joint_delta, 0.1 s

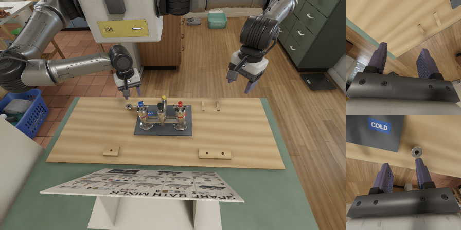R joints 81 10 -102 127 -106 84 -85, 283 28 967, 0 1 -100, 39 -92 0, 46. L joints 91 90 -89 125 91 -91 -16, 357 450 1083, 0 0 -100, -77 -64 0, 60. Torso joints 388. Base. Camera 816 253 1485, -62 -6 -78, -4 100 -5

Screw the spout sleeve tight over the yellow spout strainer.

R495524471514473480417500 B500500500
